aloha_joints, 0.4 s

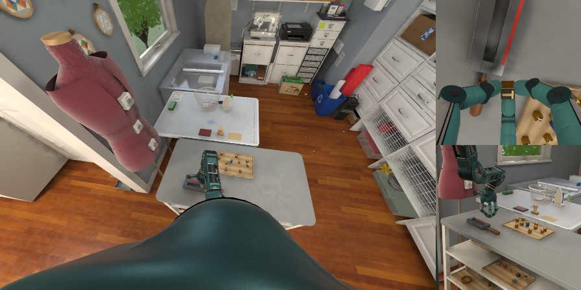R joints -15 16 73 20 -112 33, 431 125 831, 19 2 -98, 94 -28 18, 14, tips 0 -18 152, 14 8 152, -10 6 152. Torso joints 797. Base. Camera 102 10 1681, 57 8 -82, 14 -99 0
[-0.262, 0.274, 1.269, 0.341, -1.949, 0.579, 0.09, 0.000, -0.018, 0.152, 0.014, 0.008, 0.152, -0.010, 0.006, 0.152, 0.797, 0.000, 0.000, 0.000]

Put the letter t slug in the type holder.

[-0.287, 0.311, 1.173, 0.495, -1.910, 0.847, 0.00, 0.001, -0.008, 0.148, 0.004, -0.002, 0.146, -0.005, 0.004, 0.149, 0.797, 0.000, 0.000, -0.001]
